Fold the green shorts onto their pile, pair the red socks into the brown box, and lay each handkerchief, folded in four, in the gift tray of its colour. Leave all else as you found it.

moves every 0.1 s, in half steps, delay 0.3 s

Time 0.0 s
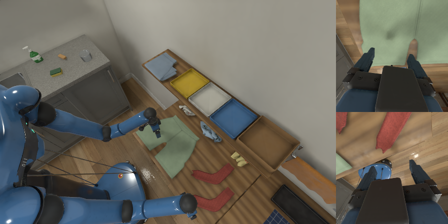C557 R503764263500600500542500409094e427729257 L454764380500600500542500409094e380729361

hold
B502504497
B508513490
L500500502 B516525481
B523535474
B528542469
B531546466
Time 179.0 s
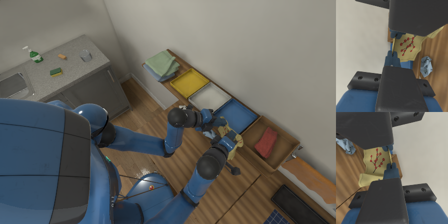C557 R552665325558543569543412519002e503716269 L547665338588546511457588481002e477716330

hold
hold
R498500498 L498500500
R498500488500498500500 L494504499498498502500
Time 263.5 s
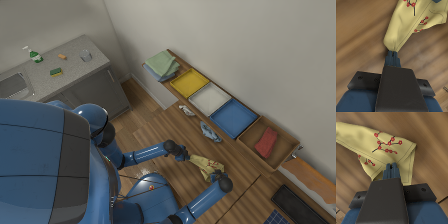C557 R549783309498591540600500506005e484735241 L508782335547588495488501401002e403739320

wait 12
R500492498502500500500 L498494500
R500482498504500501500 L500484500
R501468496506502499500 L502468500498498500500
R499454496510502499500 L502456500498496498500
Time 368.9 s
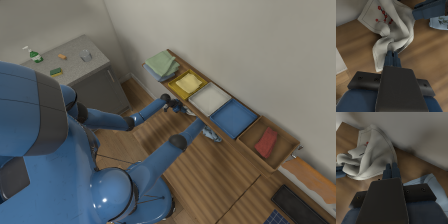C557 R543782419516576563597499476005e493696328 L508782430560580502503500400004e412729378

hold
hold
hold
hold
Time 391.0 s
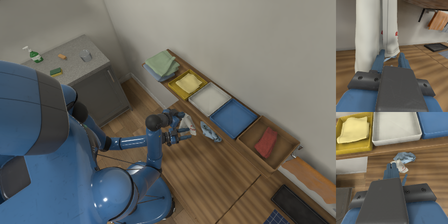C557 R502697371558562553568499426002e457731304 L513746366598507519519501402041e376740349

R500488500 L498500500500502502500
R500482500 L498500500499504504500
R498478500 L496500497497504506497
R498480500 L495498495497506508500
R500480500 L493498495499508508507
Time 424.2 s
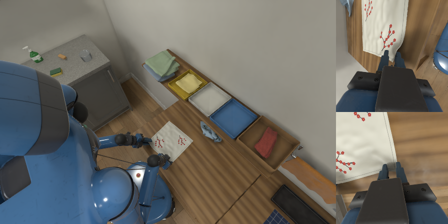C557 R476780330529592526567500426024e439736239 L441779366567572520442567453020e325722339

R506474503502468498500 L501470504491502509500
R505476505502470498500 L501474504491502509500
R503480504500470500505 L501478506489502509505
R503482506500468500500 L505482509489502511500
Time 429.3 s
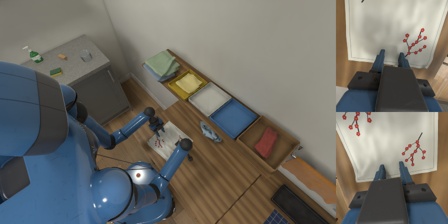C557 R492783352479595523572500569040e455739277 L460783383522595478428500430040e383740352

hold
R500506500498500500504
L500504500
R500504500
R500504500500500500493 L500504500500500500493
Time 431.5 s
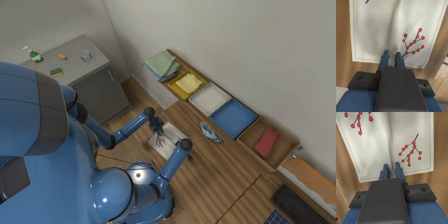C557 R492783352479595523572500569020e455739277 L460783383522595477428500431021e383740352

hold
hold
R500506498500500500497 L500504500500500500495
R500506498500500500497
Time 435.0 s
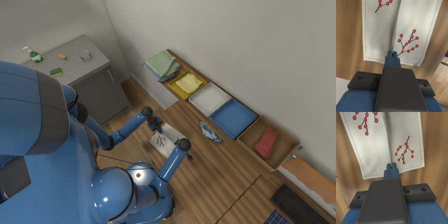C557 R492776352484595528571491570002e454739275 L461776384528595484430508430002e380740350

R512460516513492490500 L507460509513492490500
R516464518513492490500 L509462511513492490500
R518466520511492489500 L508464513511492489500
R519468525511492489500 L510468515511492489500
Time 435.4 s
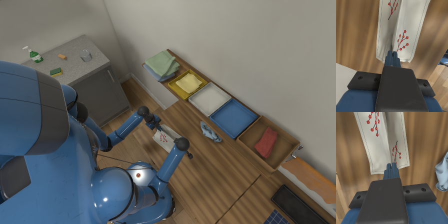C557 R494767354491593535567480572002e453739274 L462767385536593493433520428002e377740348

R520468529513492490500 L512470516513492490500
R522472529513490490500 L512472516513492490500
R522476529511490489500 L512474516511490489500
R524478531511490491500 L512480516509490491500
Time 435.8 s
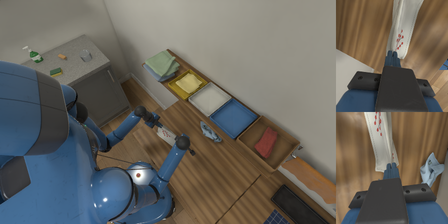C557 R498759359496590543560468573002e455739276 L464759388543590504440532427002e376740348

R524482533511490493500 L512482516509490493500
R524486535509488493500 L514484518511488493500
R524488535509488493500 L514490518511486493500
R517504526511492495500 L510508515509490493500
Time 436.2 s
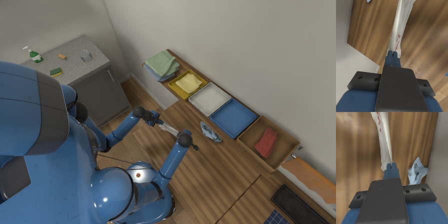C557 R503753365499586551552457574002e458738280 L466754391549586515448542426002e375740348

R510524515509496495500 L506526513509496495500
R503536504509498495500 L501534506509498495500
R498538498509500495500 L496536497509500495500
R490532485507500495500 L492530485507500495500
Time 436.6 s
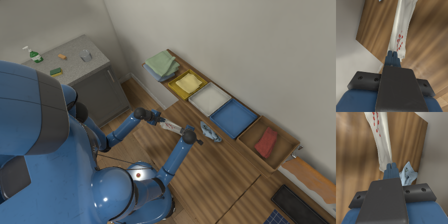C557 R508752373498582557544450575002e462737284 L469752395551582525456550425002e375740348

R485524474507500495500 L485524474507500495500
R482520469509500495500 L482522469507500495500
R482520469506500497500 L482520469507500495500
R482522469506500497500 L482522469506500497500
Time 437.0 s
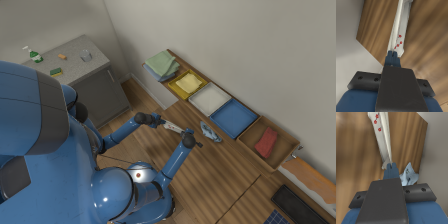C557 R507760372500579561541444572002e458738279 L469760395553579531459556428002e368739345

R484524472506500497500 L484524472506500497500
R486526472506500497500 L483526474506500497500
R486526472507500495500 L483524474506500497500
R483524474507500495500 L484524472507500495500
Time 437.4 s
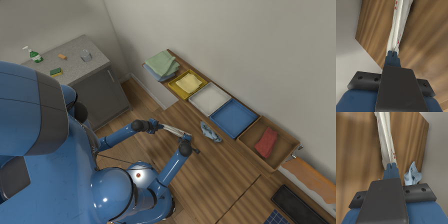C557 R503765365502575566539439569002e450740270 L465765388556575535461561431002e358737342

R484524472506500497500 L484524472507502495500
R484524472506500497500 L484524472506502497500
R484524472506500497500 L484524472504500497500
R484524472506500497500 L484524472506500497500
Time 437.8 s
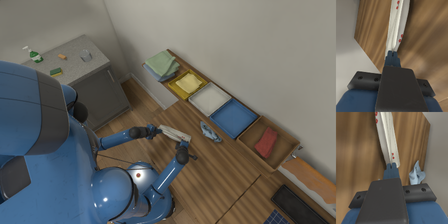C557 R500770359505572569537434566002e443740262 L461770382558572539463566434002e349735344

R482524471507500495500 L484522470506500497500
R484522472507500495500 L486520472506500497500
R485518474504500497500 L485518474506500497500
R488512480504500499500 L488514480504500497500
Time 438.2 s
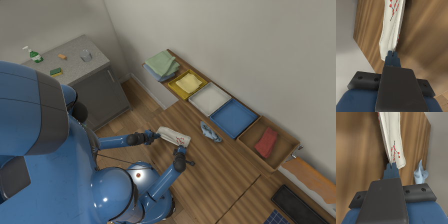C557 R496776353506568573536430562002e435739255 L458776375560568542464570438002e342732348

R494508487 L494510487
R497506494
L498502498
hold
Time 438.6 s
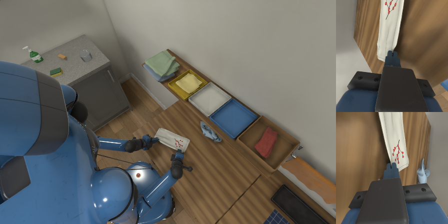C557 R493780348508565576534427559002e429737250 L455779370562565545466573441002e340731356

R500498500
hold
hold
R500498500500500498514 L500498500502500500514
R500498500500500498511 L500498500502500500511
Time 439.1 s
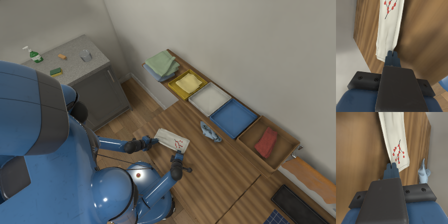C557 R493780347508565576534427559002e428737250 L454780369562565544466573441002e340731356

R500498500 L500496502
R500496500500500500518 L500496502500500500508
hold
R498498500 L500498500
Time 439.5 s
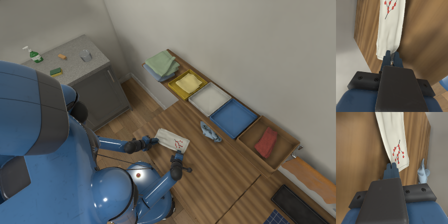C557 R493780347508565576533426559003e428737249 L454780369562564545466574442016e340731357

R498498500
hold
hold
L498498498
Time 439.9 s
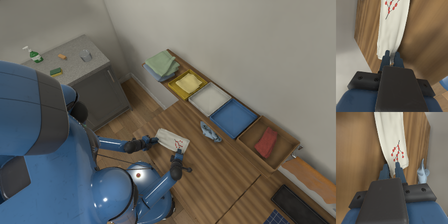C557 R493779347508565576533426559020e428737249 L454779369562564545466574442020e340731356

R497500496 L497498494
R493500489 L494498487
R489498478 L489498478
R486494472500502502505 L483494474498500500506
R487486474495504505500 L484490480491502505500
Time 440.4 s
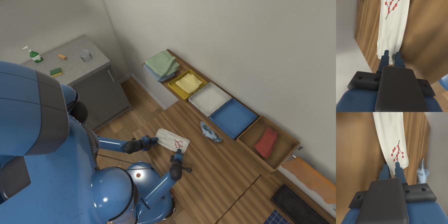C557 R492779346508565576533426559020e428737249 L454779369562564545466574442019e340731357

R490482481489506509511 L491484493487506510512
R496474487486508512500 L495476507482510514500
R499470490484508514507 L496468516480512514507
R501468492482510514500 L498466518478510513500
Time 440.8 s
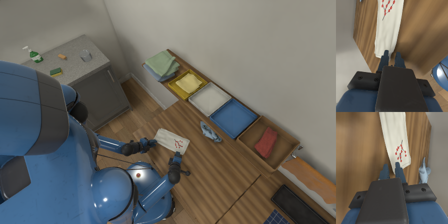C557 R490778341508566575536428560025e423735246 L451778364561567543464571440026e339730362

R499470494482512516505 L502470518480512516505
R498480498486516516500 L508480517484518516500
R500488500488520517504 L514490514486522514504
R498492502490522517500 L519494513490524515500
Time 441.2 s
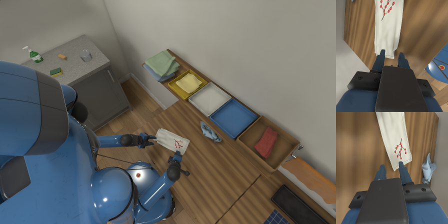C557 R489772339506575566546439565038e426736247 L450772366556578527453558433038e337730349

R497494506492524515504 L519494513492526515504
R495496507494526515500 L520496515492526515500
R491496509494526515504 L522498517492526515504
R491496511492524515500 L524498519492526515500
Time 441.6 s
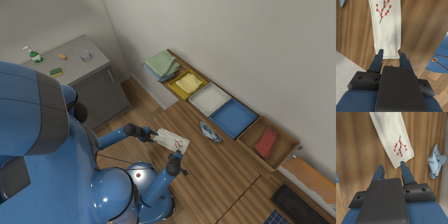C557 R489768338505582557562452562047e430737249 L452769370550586510437544436047e348734340

R490496515492524515500 L523498521492526515500
R490498515494524513500 L525498521494524515500
R490500515494522513505 L524500519494522513504
R491500511495516509500 L518498514495516509500
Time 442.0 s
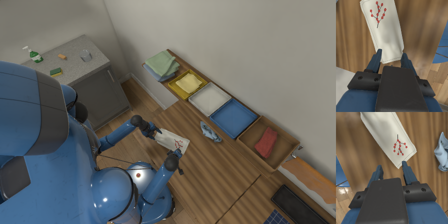C557 R487767340506585552578464550055e434738251 L457768373541591496421533449055e365739343

R493500507497510506500 L513498510497510506500
R497498504499504504500 L505498505497506504500
hold
R500500500500500500500
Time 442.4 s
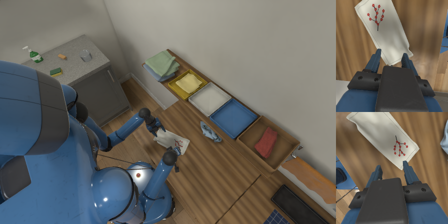C557 R485767343506588546589474538060e438739253 L462768378530594485411522461059e379740349

hold
L502500500
R498500502500504502500 L508500503502504500500
R495500507500508502504 L515500506502508502505
R490502513501516504500 L527502508501514504500
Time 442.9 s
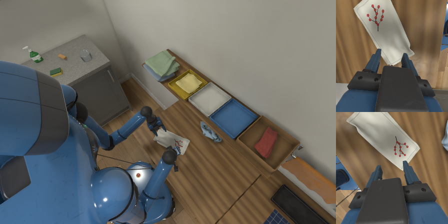C557 R485767344506589546590475536060e438739254 L463768378528595483409520463059e381740351

R486502518501522508508 L537504511501522506508
R485504520501526508500 L539504511501528506500
R485508520501528508506 L539506509501528506504
R485510522503530510500 L538510505501530506500
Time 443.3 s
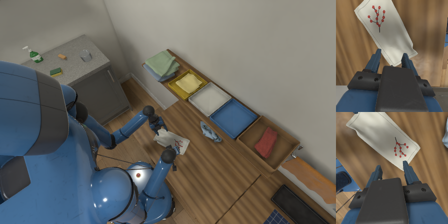C557 R483767345507589546593477530060e439739254 L466768379526595483407519469064e385740353

R485512522503530510504 L532512502501530508503
R485514520501530510500 L526512499501530508500
R485516520501530510500 L525512497501530506500
R485516520503530508500 L521514495501530506500
